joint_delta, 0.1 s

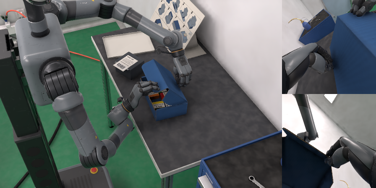R joints 7 32 -58 88 -116 -80 132, 476 -65 179, 100 0 2, -2 0 100, 0, tips 17 36 124, 24 51 125, 6 52 122, -13 51 121. L joints 74 33 -81 69 111 -46 -42, 624 -18 105, -4 -1 -100, -17 98 -1, 6, tips 17 -36 124, 24 -57 125, 6 -58 125, -13 -40 67. Torso joints 764. Base. Camera 51 -1138 1271, 22 67 -70, 94 -33 -2

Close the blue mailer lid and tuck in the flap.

R505495501487507507506501t503517494i499486494m500497498r500497499 L498492501489503494494502t500499500i501495501m500500500 B500500500
